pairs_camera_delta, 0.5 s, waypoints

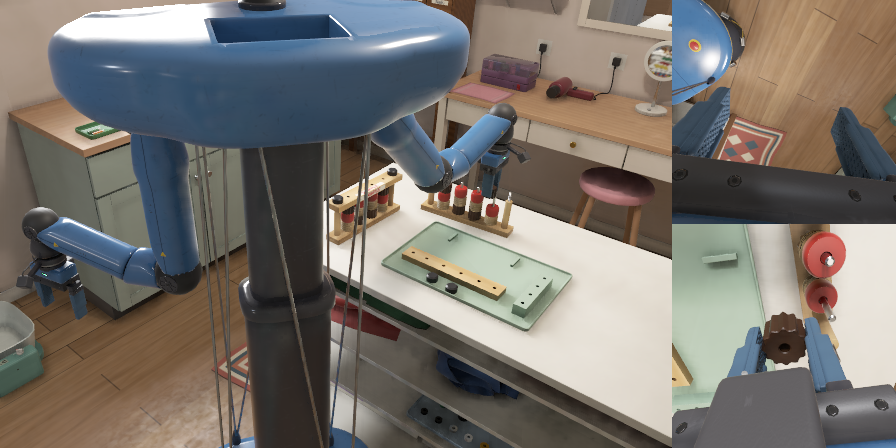R 450 -101 1748, -2 86 51, 58 -41 70, 39. L -639 192 1407, -2 85 52, -90 -23 36, 94. Base. Camera 1768, 2 -85 -52

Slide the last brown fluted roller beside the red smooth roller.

R: position x=+28 y=-17 z=+35 rotation rx=+0.2 ry=+0.1 rz=+0.0 grip=-39 | L: position x=+0 y=+0 z=+0 | base forward=+0 left=+0 turn_left=+0.0
